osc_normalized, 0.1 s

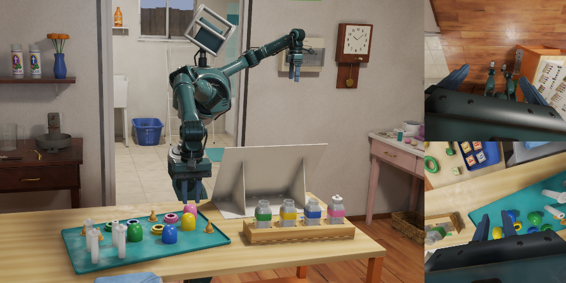R -24 -784 189, 0 0 -100, -98 -20 0, 27. L 494 176 457, 0 0 -100, 0 -100 0, 110. Base. Camera -48 -2035 689, 6 97 -25, 100 -6 3

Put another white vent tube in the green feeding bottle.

[-0.078, -0.021, -0.031, 0.000, 0.000, 0.000, 0.51, 0.000, 0.000, 0.000, 0.000, 0.000, 0.000, -1.00, 0.000, 0.000, 0.000]
